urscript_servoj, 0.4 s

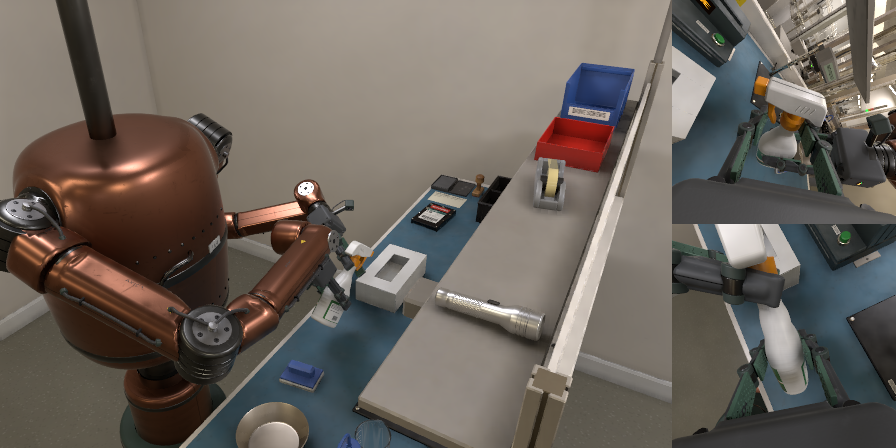R joints 71 6 -72 92 -123 68 18, 358 280 993, 14 45 -88, 98 -20 5, 49. L joints -28 11 35 121 -89 69 -19, 367 350 1054, 81 -50 -30, -15 -68 72, 51. Torso joints 532. Camera 917 -644 1864, -44 73 -52, 86 51 -1
servoj([1.2345, 0.1118, -1.2638, 1.5996, -2.1504, 1.1823, 0.3154]) # right
rq_move(164) # right
servoj([-0.4807, 0.1928, 0.6063, 2.1153, -1.5596, 1.1973, -0.3233]) # left
rq_move(160) # left
set_torso([0.532])

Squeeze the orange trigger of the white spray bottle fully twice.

servoj([1.2390, 0.1141, -1.2622, 1.6071, -2.1477, 1.1864, 0.3140]) # right
rq_move(181) # right
servoj([-0.4799, 0.1933, 0.6061, 2.1154, -1.5673, 1.1941, -0.3319]) # left
rq_move(120) # left
